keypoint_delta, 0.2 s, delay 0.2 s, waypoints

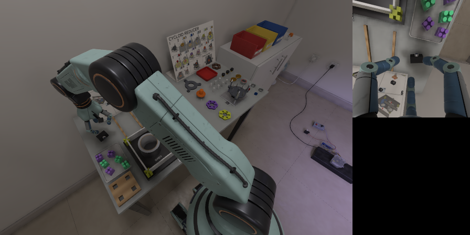R -362 579 390, 0 100 0, -94 0 -35, 58, tips 0 -37 147, 32 19 146, -32 18 147. Base. Camera 710, 0 80 60, 100 0 0

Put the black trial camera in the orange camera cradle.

R471562498502501502494499498t500500500i500500500m500501500 B500500500
